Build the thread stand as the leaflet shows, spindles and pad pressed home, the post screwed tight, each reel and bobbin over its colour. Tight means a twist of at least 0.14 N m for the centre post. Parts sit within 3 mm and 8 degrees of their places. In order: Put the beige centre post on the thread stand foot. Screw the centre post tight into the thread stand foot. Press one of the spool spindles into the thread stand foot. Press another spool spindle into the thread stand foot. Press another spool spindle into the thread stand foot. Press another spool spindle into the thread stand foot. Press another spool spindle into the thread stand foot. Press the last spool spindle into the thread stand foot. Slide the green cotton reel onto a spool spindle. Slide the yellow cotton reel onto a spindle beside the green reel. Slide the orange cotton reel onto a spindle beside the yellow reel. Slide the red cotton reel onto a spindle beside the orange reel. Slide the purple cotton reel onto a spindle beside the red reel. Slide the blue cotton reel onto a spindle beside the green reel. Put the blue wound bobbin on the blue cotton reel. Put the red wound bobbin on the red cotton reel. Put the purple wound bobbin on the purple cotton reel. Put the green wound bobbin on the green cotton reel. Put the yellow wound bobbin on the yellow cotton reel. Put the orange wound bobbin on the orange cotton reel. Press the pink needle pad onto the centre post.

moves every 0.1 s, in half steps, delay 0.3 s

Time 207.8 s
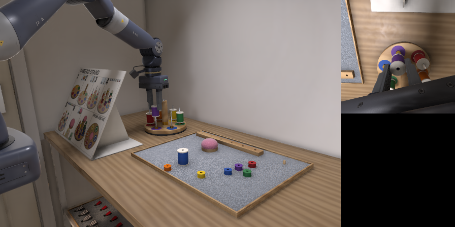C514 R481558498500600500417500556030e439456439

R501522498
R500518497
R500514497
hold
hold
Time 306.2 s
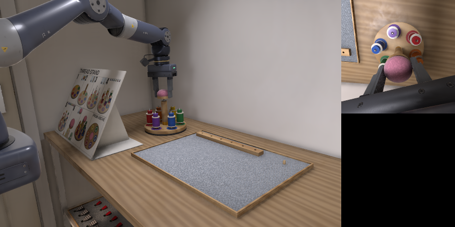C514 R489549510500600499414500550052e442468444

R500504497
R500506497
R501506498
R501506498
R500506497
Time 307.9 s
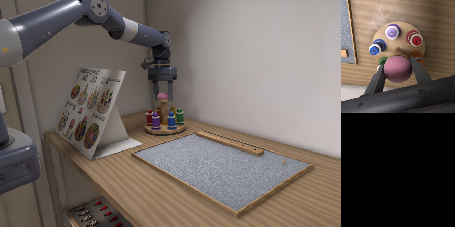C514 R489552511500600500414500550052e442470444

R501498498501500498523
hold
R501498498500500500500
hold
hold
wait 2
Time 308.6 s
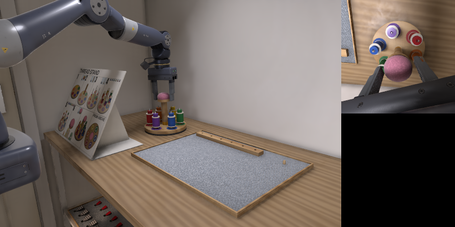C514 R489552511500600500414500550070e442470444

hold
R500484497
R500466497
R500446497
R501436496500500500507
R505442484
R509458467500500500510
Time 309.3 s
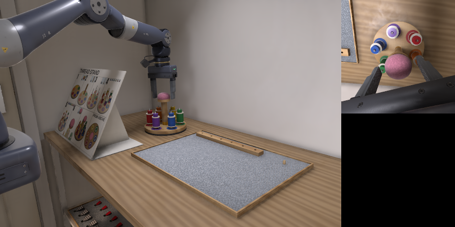C514 R489550511500600500414500550075e442469444

R515474449
R520488438500500500507
R523494430
R523496430500500500507
R522494429
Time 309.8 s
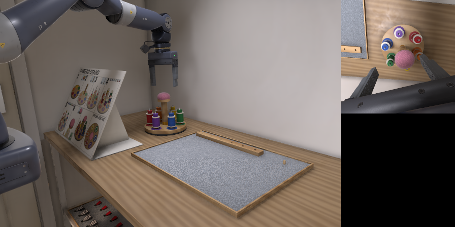C514 R491537505500600500414500550089e441459439

R522494429500500500507
R522494429
R522496429
R523496430
R522496432
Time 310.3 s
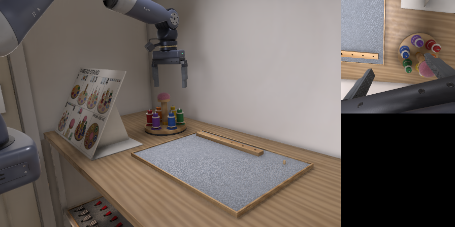C514 R497536488500600500414500550108e443448428

R516496445
R511496461
R506498478
hold
hold
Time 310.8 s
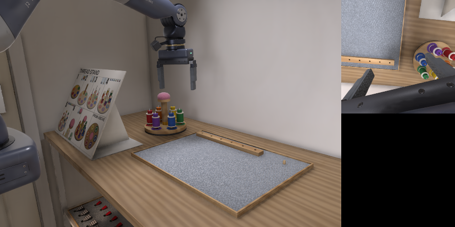C514 R503535470500600500414500550110e444441419

hold
hold
hold
hold
hold
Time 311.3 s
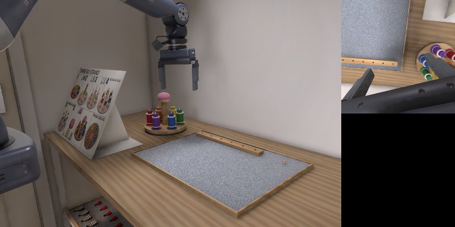C514 R504535466500600500414500550110e445440417

hold
hold
hold
hold
hold
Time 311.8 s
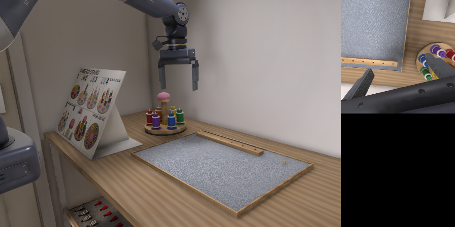C514 R504535466500600500414500550110e445440417

done
